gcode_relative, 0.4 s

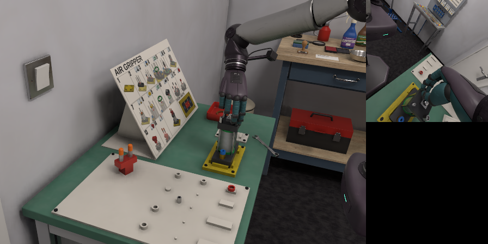R 472 -20 150, 0 0 -100, -26 97 0, 2, tips 15 37 124, 25 54 126, 6 53 125, -10 40 65, -21 39 59. Base. Camera 344 881 588, 27 -85 -46, -94 -33 6

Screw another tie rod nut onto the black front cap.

G91 G1 X-0.9 Y-0.4 Z0.2 A0.3 B-0.4 C-36.9 S0.0
M100 (ring) 0.0 0.0 -2.5
M100 (little) 0.9 0.1 -3.3
